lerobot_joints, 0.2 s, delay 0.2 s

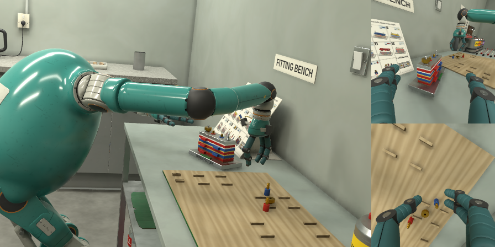R joints 92 85 -57 78 94 -93 6, 559 -455 114, 0 0 -100, 99 17 0, 44, tips 0 -31 146, 12 30 147, -12 30 147. L joints 72 65 -59 111 15 4 144, 556 10 129, 42 -90 -9, -91 -42 0, 126, tips 0 75 145, 12 -74 147, -12 -74 147. Torso joints 370. Base. Camera -486 -1551 583, 55 80 -24, 84 -54 11
{"right_j1.pos": 91.9, "right_j2.pos": 85.2, "right_j3.pos": -57.3, "right_j4.pos": 77.7, "right_j5.pos": 94.0, "right_j6.pos": -93.1, "right_j7.pos": 5.9, "right_grip.pos": 35, "right_thumb_x.pos": 0.0, "right_thumb_y.pos": -31.1, "right_thumb_z.pos": 145.6, "right_index_x.pos": 11.5, "right_index_y.pos": 30.2, "right_index_z.pos": 147.0, "right_middle_x.pos": -11.5, "right_middle_y.pos": 29.8, "right_middle_z.pos": 147.0, "left_j1.pos": 72.4, "left_j2.pos": 64.6, "left_j3.pos": -58.9, "left_j4.pos": 110.8, "left_j5.pos": 14.9, "left_j6.pos": 4.3, "left_j7.pos": 143.8, "left_grip.pos": 100, "left_thumb_x.pos": 0.0, "left_thumb_y.pos": 75.1, "left_thumb_z.pos": 145.5, "left_index_x.pos": 11.5, "left_index_y.pos": -74.1, "left_index_z.pos": 146.5, "left_middle_x.pos": -11.5, "left_middle_y.pos": -74.1, "left_middle_z.pos": 146.5, "t1.pos": 370.2, "forward.pos": 0.0, "left.pos": 0.0, "turn_left.pos": 0.0}

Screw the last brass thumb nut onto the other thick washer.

{"right_j1.pos": 87.8, "right_j2.pos": 88.0, "right_j3.pos": -57.1, "right_j4.pos": 72.8, "right_j5.pos": 94.8, "right_j6.pos": -90.6, "right_j7.pos": 14.3, "right_grip.pos": 35, "right_thumb_x.pos": 0.0, "right_thumb_y.pos": -31.6, "right_thumb_z.pos": 145.6, "right_index_x.pos": 11.5, "right_index_y.pos": 29.9, "right_index_z.pos": 146.9, "right_middle_x.pos": -11.5, "right_middle_y.pos": 30.1, "right_middle_z.pos": 147.0, "left_j1.pos": 72.4, "left_j2.pos": 64.6, "left_j3.pos": -58.9, "left_j4.pos": 110.8, "left_j5.pos": 14.9, "left_j6.pos": 4.3, "left_j7.pos": 143.8, "left_grip.pos": 100, "left_thumb_x.pos": 0.0, "left_thumb_y.pos": 75.1, "left_thumb_z.pos": 145.4, "left_index_x.pos": 11.5, "left_index_y.pos": -74.1, "left_index_z.pos": 146.5, "left_middle_x.pos": -11.5, "left_middle_y.pos": -74.1, "left_middle_z.pos": 146.5, "t1.pos": 370.2, "forward.pos": -0.1, "left.pos": -0.1, "turn_left.pos": 0.0}
